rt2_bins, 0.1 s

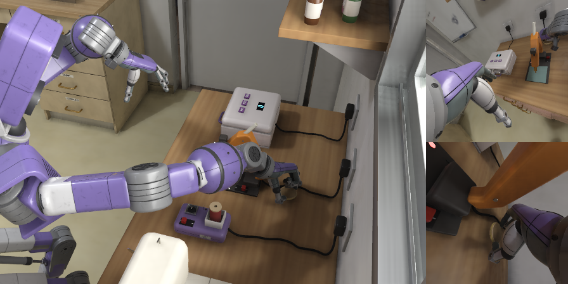R 767 -370 21, 20 -52 -83, 94 34 1, 26, tips 16 19 106, 16 76 108, 6 44 64, -10 42 57. L 497 -7 243, 0 0 -100, -100 0 0, 96, tips 15 12 123, 21 -106 124, 4 -106 125, -13 -107 122. Camera 173 -974 947, 37 65 -66, 88 -48 1

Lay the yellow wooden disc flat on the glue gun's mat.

0 123 128 131 128 128 124 227 128 128 128 128 128 128 128 128 128 128 128 128 128 128 128 128 128 128 0 128 128 128 128 128 128 128 128 128 128 128 128
